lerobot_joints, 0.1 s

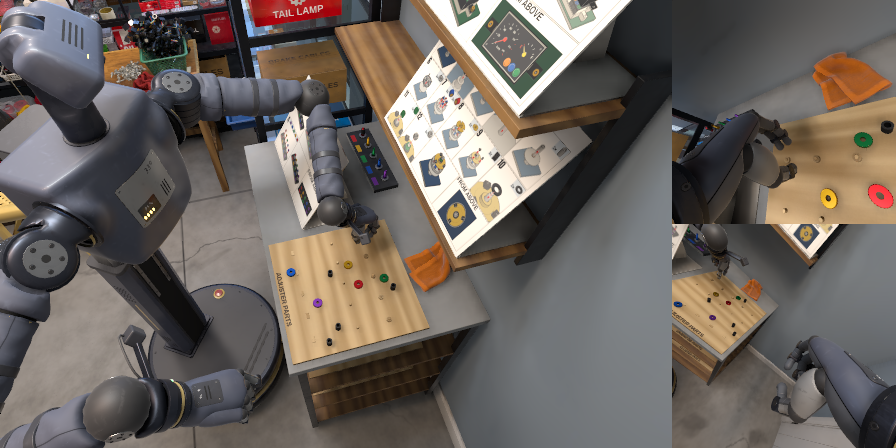R joints 36 77 -19 123 92 -73 -1, 441 -300 351, 0 0 -100, 76 64 0, 11, tips 17 28 107, 17 66 108, 6 43 74, -10 40 66, -21 39 60. L joints 71 42 -102 101 40 -92 128, 521 260 90, -1 0 -100, -52 -85 0, 28, tips 14 -25 125, 24 -68 125, 6 -69 125, -10 -41 66, -21 -40 59. Torso joints 789. Base. Camera 662 -400 1082, -19 55 -81, 95 31 -1
{"right_j1.pos": 36.4, "right_j2.pos": 77.4, "right_j3.pos": -19.1, "right_j4.pos": 122.6, "right_j5.pos": 91.9, "right_j6.pos": -73.4, "right_j7.pos": -1.3, "right_grip.pos": 12, "right_thumb_x.pos": 17.0, "right_thumb_y.pos": 28.3, "right_thumb_z.pos": 106.6, "right_index_x.pos": 17.3, "right_index_y.pos": 65.9, "right_index_z.pos": 108.3, "right_middle_x.pos": 6.4, "right_middle_y.pos": 43.3, "right_middle_z.pos": 73.9, "right_ring_x.pos": -9.6, "right_ring_y.pos": 40.1, "right_ring_z.pos": 65.7, "right_little_x.pos": -20.9, "right_little_y.pos": 39.0, "right_little_z.pos": 59.6, "left_j1.pos": 71.2, "left_j2.pos": 41.5, "left_j3.pos": -102.1, "left_j4.pos": 100.9, "left_j5.pos": 40.4, "left_j6.pos": -91.8, "left_j7.pos": 128.2, "left_grip.pos": 29, "left_thumb_x.pos": 14.5, "left_thumb_y.pos": -25.4, "left_thumb_z.pos": 124.8, "left_index_x.pos": 23.9, "left_index_y.pos": -68.4, "left_index_z.pos": 125.2, "left_middle_x.pos": 6.2, "left_middle_y.pos": -68.7, "left_middle_z.pos": 125.4, "left_ring_x.pos": -9.7, "left_ring_y.pos": -40.5, "left_ring_z.pos": 66.3, "left_little_x.pos": -21.1, "left_little_y.pos": -39.6, "left_little_z.pos": 59.1, "t1.pos": 789.1, "forward.pos": 0.0, "left.pos": 0.0, "turn_left.pos": 0.0}

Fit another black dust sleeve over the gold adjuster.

{"right_j1.pos": 36.3, "right_j2.pos": 77.4, "right_j3.pos": -19.1, "right_j4.pos": 122.6, "right_j5.pos": 91.9, "right_j6.pos": -73.3, "right_j7.pos": -1.3, "right_grip.pos": 12, "right_thumb_x.pos": 17.0, "right_thumb_y.pos": 28.4, "right_thumb_z.pos": 106.6, "right_index_x.pos": 17.1, "right_index_y.pos": 65.8, "right_index_z.pos": 108.2, "right_middle_x.pos": 6.4, "right_middle_y.pos": 43.4, "right_middle_z.pos": 73.1, "right_ring_x.pos": -9.6, "right_ring_y.pos": 40.0, "right_ring_z.pos": 65.7, "right_little_x.pos": -21.3, "right_little_y.pos": 39.1, "right_little_z.pos": 58.9, "left_j1.pos": 69.4, "left_j2.pos": 37.3, "left_j3.pos": -103.3, "left_j4.pos": 107.1, "left_j5.pos": 37.6, "left_j6.pos": -95.8, "left_j7.pos": 131.6, "left_grip.pos": 29, "left_thumb_x.pos": 14.6, "left_thumb_y.pos": -25.3, "left_thumb_z.pos": 124.8, "left_index_x.pos": 23.9, "left_index_y.pos": -68.4, "left_index_z.pos": 125.2, "left_middle_x.pos": 6.2, "left_middle_y.pos": -68.7, "left_middle_z.pos": 125.3, "left_ring_x.pos": -9.8, "left_ring_y.pos": -40.7, "left_ring_z.pos": 65.8, "left_little_x.pos": -20.9, "left_little_y.pos": -39.6, "left_little_z.pos": 59.3, "t1.pos": 789.4, "forward.pos": 0.1, "left.pos": 0.0, "turn_left.pos": 0.0}
